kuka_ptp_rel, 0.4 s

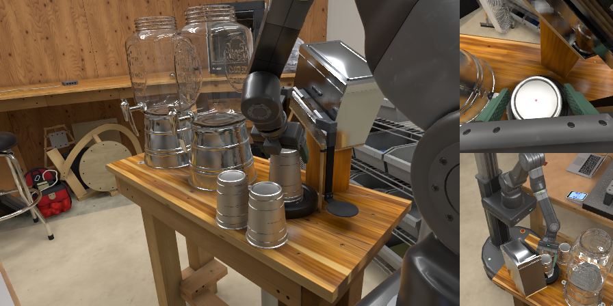R joints 16 45 92 113 -32 105, 543 -226 129, 27 -58 -77, -91 -42 0, 90. Torso joints 472. Camera 20 290 410, 78 -52 -35, -57 -82 -6

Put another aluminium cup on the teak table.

PTP_REL {A1 0.06, A2 0.41, A3 0.00, A4 -0.64, A5 0.20, A6 0.70}
GRIP(82.6)
